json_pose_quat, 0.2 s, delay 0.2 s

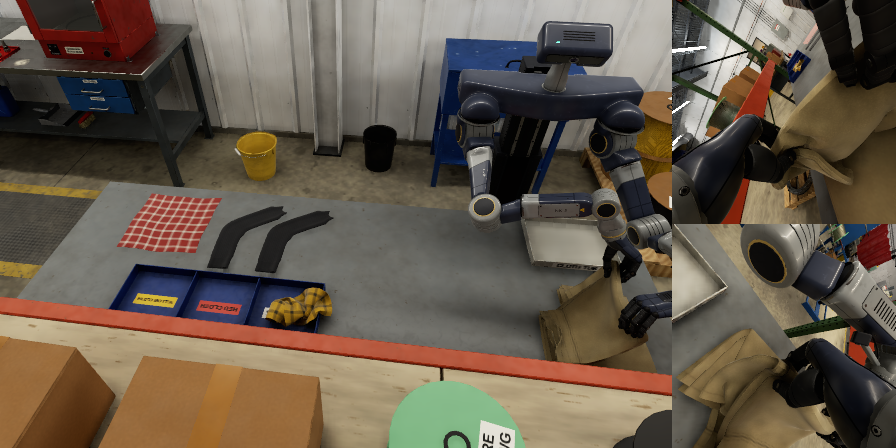R 457 186 180, 34 -13 -93, 0 99 -14, 2, tips 19 41 123, 22 59 126, 5 56 126, -13 53 123, -28 52 110. L 632 186 178, 32 -29 -90, -3 95 -31, 0, tips 25 -46 121, 23 -64 127, 4 -58 125, -13 -53 122, -28 -54 109. Base. Camera 1360 -467 1183, -71 -11 -70, -14 99 -2
{"right": {"position": [0.457, 0.186, 0.180], "rotation": [0.171, -0.012, 0.983, -0.071], "gripper": 0.002, "thumb": [0.019, 0.041, 0.123], "index": [0.022, 0.059, 0.126], "middle": [0.005, 0.056, 0.126], "ring": [-0.013, 0.053, 0.123], "little": [-0.028, 0.052, 0.110]}, "left": {"position": [0.632, 0.186, 0.178], "rotation": [0.156, -0.039, 0.975, -0.154], "gripper": 0.000, "thumb": [0.025, -0.046, 0.121], "index": [0.023, -0.064, 0.127], "middle": [0.004, -0.058, 0.125], "ring": [-0.013, -0.053, 0.122], "little": [-0.028, -0.054, 0.109]}, "base": [0.000, 0.000, 0.000]}

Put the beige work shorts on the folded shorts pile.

{"right": {"position": [0.450, 0.217, 0.151], "rotation": [0.172, -0.012, 0.983, -0.070], "gripper": 0.000, "thumb": [0.021, 0.078, 0.101], "index": [0.019, 0.034, 0.114], "middle": [0.005, 0.043, 0.119], "ring": [-0.013, 0.050, 0.122], "little": [-0.028, 0.052, 0.109]}, "left": {"position": [0.626, 0.216, 0.149], "rotation": [0.156, -0.040, 0.975, -0.153], "thumb": [0.021, -0.075, 0.103], "index": [0.019, -0.035, 0.115], "middle": [0.005, -0.046, 0.119]}}
